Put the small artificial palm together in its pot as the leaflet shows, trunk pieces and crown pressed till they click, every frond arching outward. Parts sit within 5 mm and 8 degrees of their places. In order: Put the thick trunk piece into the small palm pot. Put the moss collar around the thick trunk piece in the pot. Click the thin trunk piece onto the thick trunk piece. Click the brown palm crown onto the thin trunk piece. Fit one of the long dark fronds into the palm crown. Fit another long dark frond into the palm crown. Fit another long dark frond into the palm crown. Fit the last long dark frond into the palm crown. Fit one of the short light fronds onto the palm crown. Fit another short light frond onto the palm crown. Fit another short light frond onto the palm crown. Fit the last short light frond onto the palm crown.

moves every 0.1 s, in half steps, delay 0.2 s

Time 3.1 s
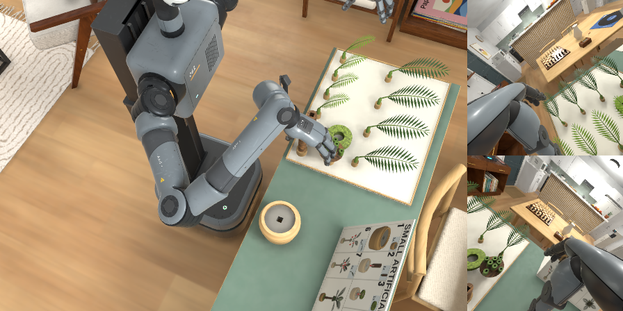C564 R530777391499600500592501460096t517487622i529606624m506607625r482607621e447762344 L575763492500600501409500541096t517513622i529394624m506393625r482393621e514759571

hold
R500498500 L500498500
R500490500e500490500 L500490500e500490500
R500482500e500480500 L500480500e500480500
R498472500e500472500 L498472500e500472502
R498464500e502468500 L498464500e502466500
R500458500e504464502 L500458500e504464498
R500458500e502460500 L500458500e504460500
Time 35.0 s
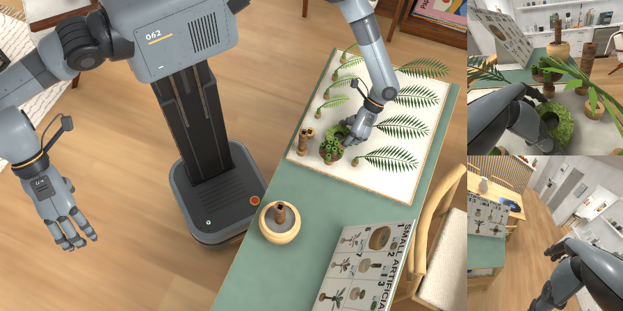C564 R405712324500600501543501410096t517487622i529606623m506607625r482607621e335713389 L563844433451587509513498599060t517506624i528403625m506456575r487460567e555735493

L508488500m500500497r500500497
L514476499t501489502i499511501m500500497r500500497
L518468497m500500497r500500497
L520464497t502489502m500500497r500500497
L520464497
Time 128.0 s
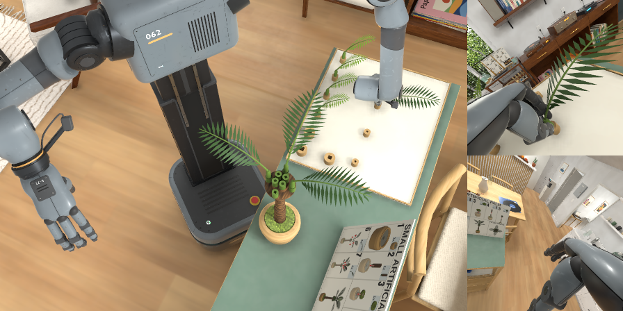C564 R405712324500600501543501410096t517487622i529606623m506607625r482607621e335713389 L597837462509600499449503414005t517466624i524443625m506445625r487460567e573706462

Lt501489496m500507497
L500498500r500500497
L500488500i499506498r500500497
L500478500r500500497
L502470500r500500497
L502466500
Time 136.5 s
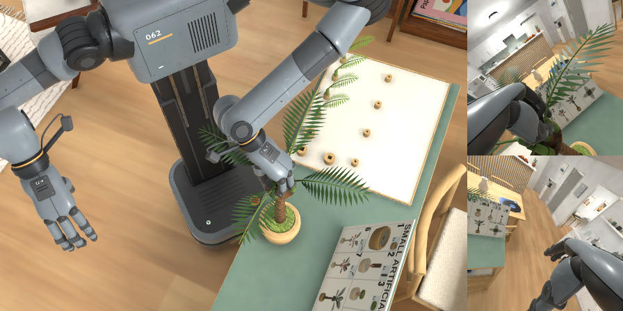C564 R405712324500600501543501410096t517487622i529606623m506607625r482607621e335713388 L504750351502600490416507554006t517465623i525440625m506445624r486457557e549666413

L502490500t500508501m500484502r500502506
L500492500m500492501
Li500498501m500500501r500501503
Lt500502500m500504500r500500502
hold
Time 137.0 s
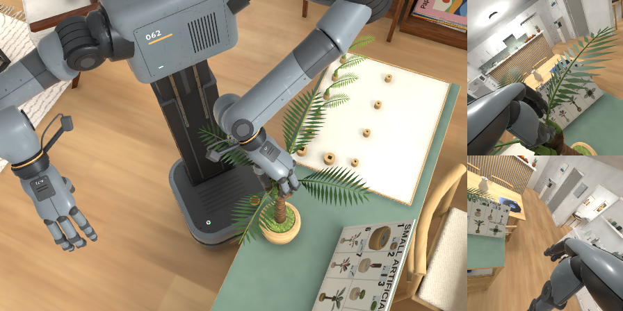C564 R405712324500600501543501410096t517487622i529606623m506607625r482607621e335713388 L504749351502600490416507554027t517473624i525432624m506427625r487460564e549665414

L500498500
L502482504
L505462510m500501500
L509448517
L511440519
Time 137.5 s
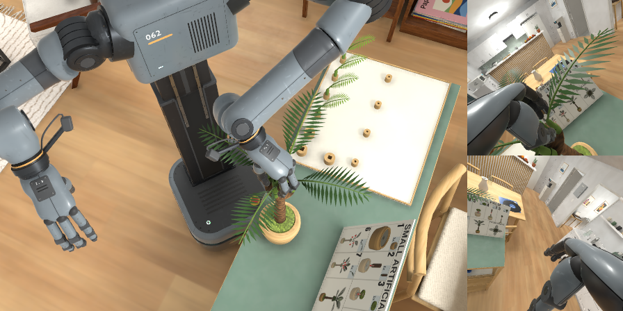C564 R405712324500600501543501410096t517487622i529606623m506607625r482607621e335713388 L504747351502600490416507554027t517474624i526431625m506431625r487460566e550665414

L507446514
L503460512
L502478506
L500492500
hold
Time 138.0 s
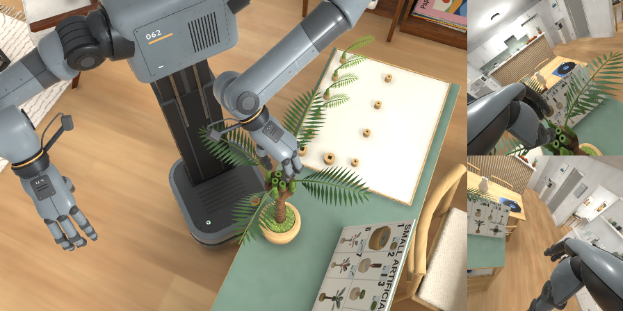C564 R405712324500600501543501410096t517487622i529606623m506607625r482607621e335713388 L506734355502599490416507554027t517475624i526431625m506432625r487460566e553659422

hold
hold
Lt500503501i500496501m500499500r500500501
Lt499513502i501485502m500490501r500501510
Lt499526501i503473501m500478502r500495532
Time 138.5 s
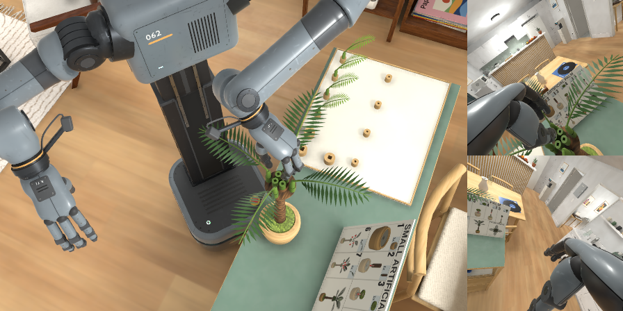C564 R405712324500600501543501410096t517487622i529606623m506607625r482607621e335713388 L506733355502600490416507554027t517475624i526431625m506432625r487460566e553658422

Lt500532498i503470498m500469501r498463552
Lt501527496i502480497m500476500r495437544
Li501488497m500481498r496447524
Lr497469503
Lr499485498
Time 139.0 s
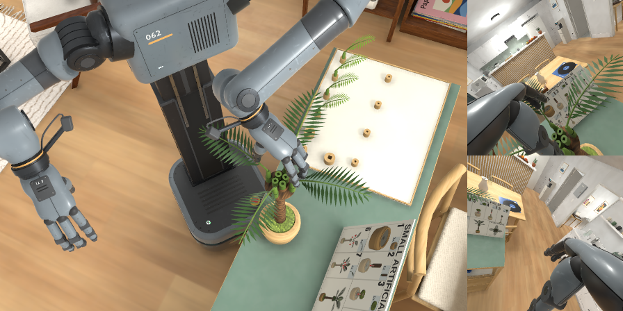C564 R405712324500600501543501410096t517487622i529606623m506607625r482607621e335713388 L506733355502600490416507554094t517509623i529398625m506400626r484417623e553658422

hold
hold
hold
hold
hold
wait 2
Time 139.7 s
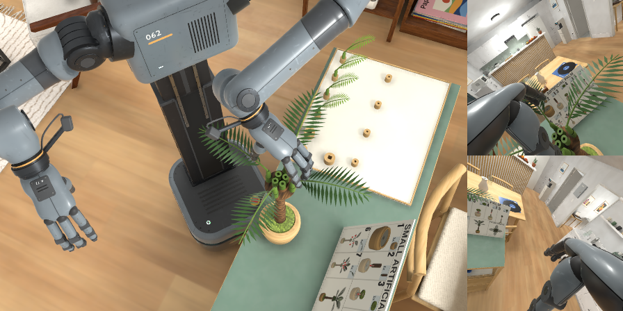C564 R405712324500600501543501410096t517487622i529606623m506607625r482607621e335713388 L506733355502600490416507554096t517513622i529394623m506393625r482393622e553658422

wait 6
L504498502t500497501i500501500m500501499r500501499
L524488507504496500500t500487502i499506501m500506499r501506499
L547474517510492501500t500482502i499511501m500512500r501511500
L579462526516490501500t500484501i499515501m500513500r501512500
L604460536522488503500t500488500i499513500m500513500r501512500
L620472541524486505500t500488500i499512500m500512500r501512500
L622492539524488509500t500486500i499512500m500512500r501512500
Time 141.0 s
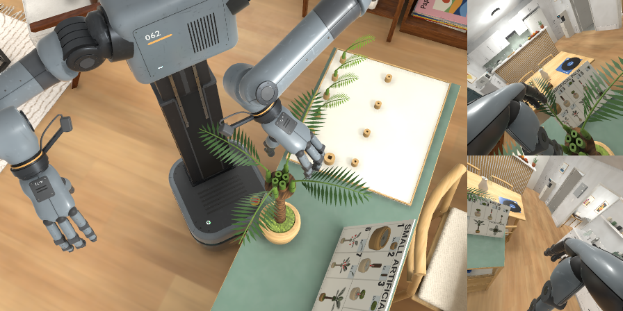C564 R405712324500600501543501410096t517487622i529606623m506607625r482607621e335713389 L515728358502600497414503550076t517497624i528405625m506403625r483403621e557657431

L616522539525492511500t500487500i499512500m500512500r501512500e528518570
L606548540527496514500t500496500i499512500m500512500r501512500
L589570547527500516500t500498500i500505500m500510500r501510500
L573586556527504516500t500499500i500504500m500505500r500505500
L556594567525508515500t500498500i500502500m500503500r500503500
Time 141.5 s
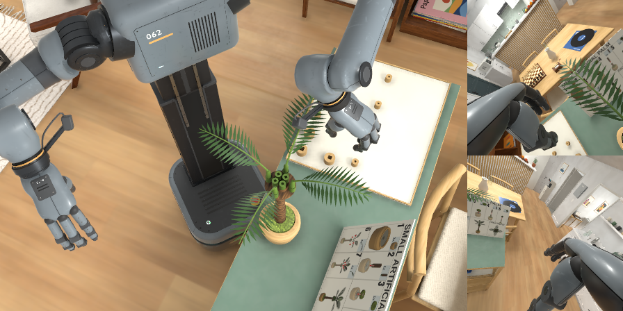C564 R406712324500600501543501410096t517487622i529606623m506607625r482607621e335713389 L546729371492598520410484541041t517480624i526424625m506422624r485422621e566662451

L540598574525510517500m500501500
L530598578523510519500t500493498i500506499m500503499
L524598577523510517500t500498500i500501500m500501500
L520596579521510517500i500499500e505520518
L517598581519510517500m500499501
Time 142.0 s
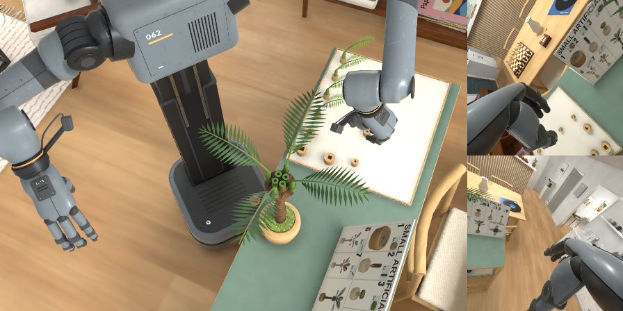C564 R405712324500600501543501410096t517487622i529606623m506607625r482607621e335713389 L560754390478587544418459540033t517478624i526429625m506428624r485428621e570671461

L513596583517510517500t500501500
L511596587515512517500
L509594589513512517500
L507590587511512517500
L501582582507512516500
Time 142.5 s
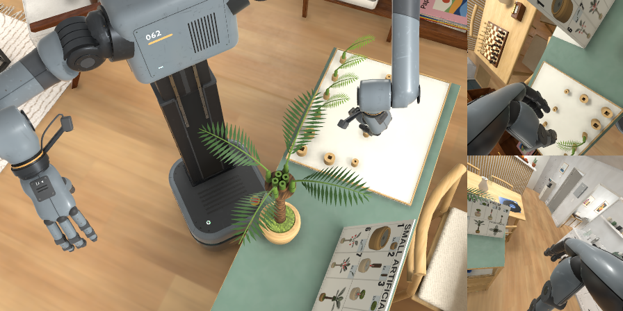C564 R405712324500600501543501410096t517487622i529606623m506607625r482607621e335713389 L564780413471573562431439539033t517478624i526428625m506428625r485428621e572678466

L496570574505512514500
L491552558501508510500
L490534537
L493516520
hold
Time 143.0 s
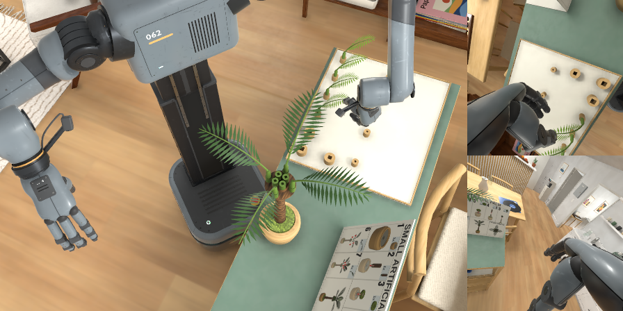C564 R405712324500600501543501410096t517487622i529606623m506607625r482607621e335713388 L564800434468564570445427541033t517478623i526428625m506428625r485428621e573684469

hold
hold
hold
L491512516t500497500i500502500m500504500r500503500
L482526531500498500500t500495500i500505500m500505500r500505500e500506494
L478534537
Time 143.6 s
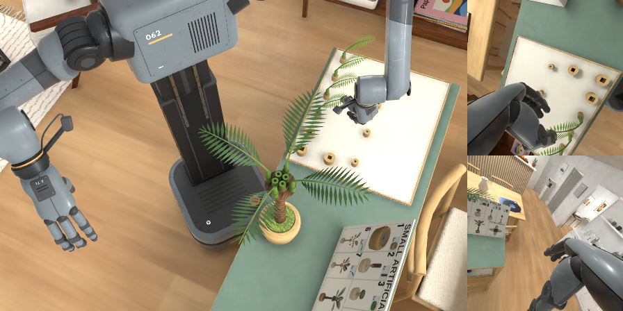C564 R405712324500600501543501410096t517487622i529606623m506607625r482607621e335713388 L563803437468564570445428541033t517478623i526428625m506428625r485428621e572685470

L480536537500500500500i500501500
L482534537t500490498i500505499m500504499
L482530533t500499500i500501500m500501500
L487522525t500494499i500505499m500502499
L491516520t500505501i500499501m500499500
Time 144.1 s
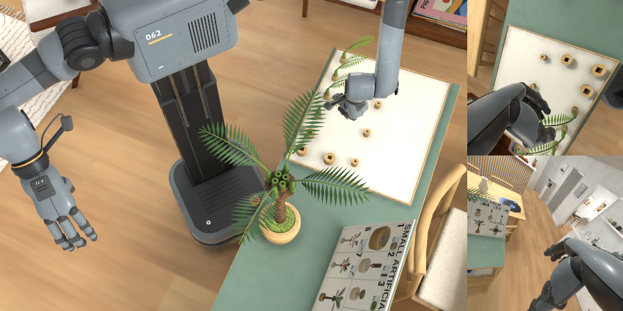C564 R405712324500600501543501410096t517487622i529606623m506607625r482607621e335713388 L558811446467564570445427541022t517472623i525433624m506434625r486433621e573687469

L493508510
hold
Li500499500m500499500
Lt500497500i500504499m500502500r500503500
Lt500495500i499506500m500505500r500505500
